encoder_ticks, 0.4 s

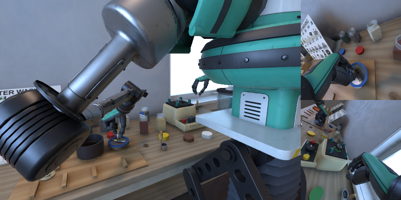R joints -61 139 14 78 -148 -45 -119, 539 -271 150, 12 24 -96, 42 87 26, 10, tips 15 35 124, 21 59 125, 4 60 125, -12 60 122, -27 62 109. L joints -6 51 -21 128 5 -86 78, 372 289 56, -1 0 -100, -80 -60 0, 3, tips 15 -33 124, 16 -58 125, 6 -44 70, -9 -40 61, -21 -40 56. Torso joints 335. Base. Camera -214 372 343, 90 -36 -24, -38 -92 -3
1359,3632,2206,2932,362,1533,693,10,15,35,124,21,59,125,4,60,125,-12,60,122,-27,62,109,1978,2626,1804,3506,2107,1072,2938,3,15,-33,124,16,-58,125,6,-44,70,-9,-40,61,-21,-40,56,335,0,0,2048

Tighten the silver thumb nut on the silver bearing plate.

1359,3633,2206,2932,362,1534,694,10,15,35,124,21,59,125,4,59,125,-12,60,122,-27,61,109,1905,2754,1852,3519,2209,1287,2813,0,16,-47,120,18,-43,120,6,-44,65,-9,-40,58,-21,-40,53,335,0,0,2048
